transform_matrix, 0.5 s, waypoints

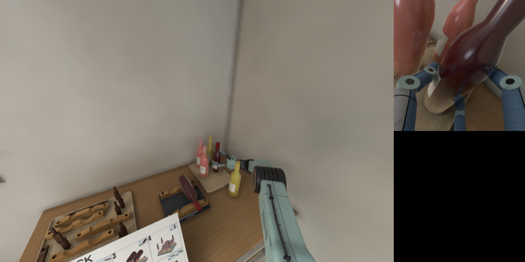R 720 -346 94, 87 39 -31, 41 -91 0, 71, tips 0 -44 153, 35 21 151, -39 24 152. Base. Camera 49 169 743, 80 -41 -44, -45 -89 0
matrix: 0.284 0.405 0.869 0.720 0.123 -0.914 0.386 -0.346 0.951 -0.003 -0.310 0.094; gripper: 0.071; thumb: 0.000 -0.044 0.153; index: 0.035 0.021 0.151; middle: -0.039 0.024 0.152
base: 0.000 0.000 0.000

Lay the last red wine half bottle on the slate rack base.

matrix: 0.281 0.411 0.867 0.721 0.125 -0.911 0.392 -0.347 0.951 -0.002 -0.308 0.093; gripper: 0.054; thumb: 0.000 -0.019 0.149; index: 0.021 0.011 0.150; middle: -0.031 0.017 0.153
base: 0.000 0.001 0.000
